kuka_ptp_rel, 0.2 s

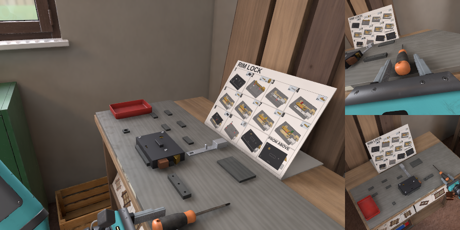R joints 46 1 134 119 58 38, 612 -336 38, 100 3 -8, 3 -100 0, 60. Camera 464 -708 478, 37 84 -41, 92 -40 0

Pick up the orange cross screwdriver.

PTP_REL {A1 -0.02, A2 0.23, A3 0.14, A4 0.74, A5 0.77, A6 -0.58}
GRIP(59.3)
